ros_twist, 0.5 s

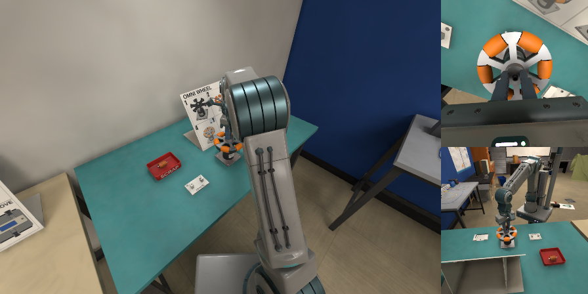R 596 92 144, 1 0 -100, 94 -33 1, 19. Base. Head -2 43. Camera 6 148 621, 73 -2 -68, -3 -100 0

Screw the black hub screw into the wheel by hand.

twist: {linear: {x: 0.000, y: -0.001, z: 0.001}, angular: {x: -0.03, y: 0.00, z: 2.25}}
gripper: {position: 0.019}
cmd_vel: {linear: {x: 0.000, y: 0.000}, angular: {z: 0.000}}
head: {pan: 0.00, tilt: 0.00}
